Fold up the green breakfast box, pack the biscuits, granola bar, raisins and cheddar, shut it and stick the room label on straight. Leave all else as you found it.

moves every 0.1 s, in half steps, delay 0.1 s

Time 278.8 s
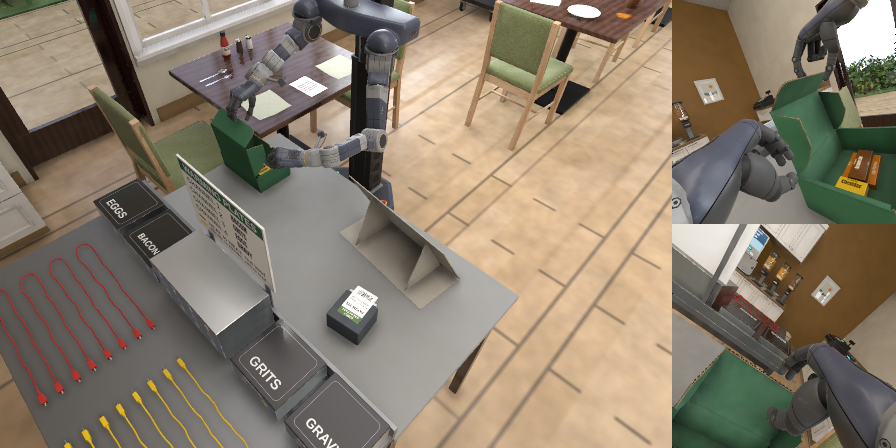C547 R412742608471591471435459436047t515516624i523578625m507577625r490540566l479539560e418751699 L444770578449581531585553500012t515468624i524440625m507442625r490460566l479461560e539771613

R530524529496500505500 L495472503462528474500t500495500i500505500m500505500
R543530542493500505500e509536530 L495476503464526474500t500495500i500505500m500505500
R551540551492500507500m499500500 L496480505469522478500t500495500i500505500m500505500
R558548556493500509500 L496482505475518483500t500495500i500505500
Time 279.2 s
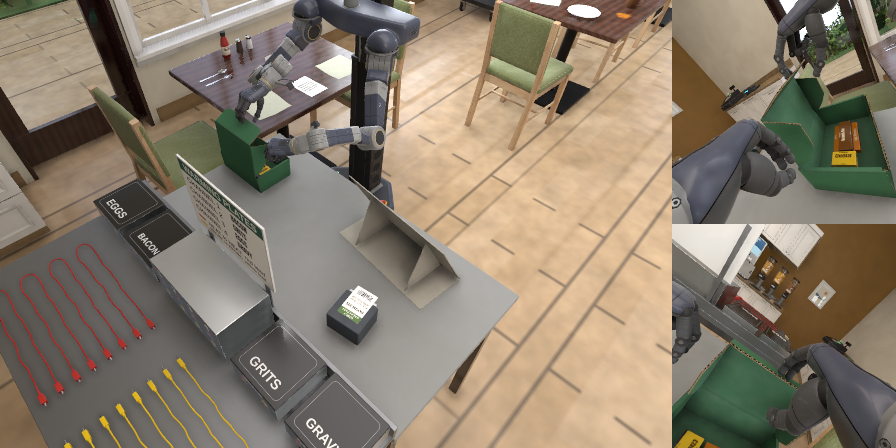C547 R419748614468589468436455438047t515516624i523578625m507578625r490540566l479539560e419757703 L443766578468593517590535474001t516463625i524446626m507447626r490460566l479461560e536762604

R558556556491500511500 L498486503484512488500t499495500
R553562552488500511500e534558563 L499494504494506495500t500496499i499503499m499503499
R539550538491500508500 Lt501487495i498507497m499506497r500500498l500500498
R519522518 Lt502477490i497511495m499511494r500500497
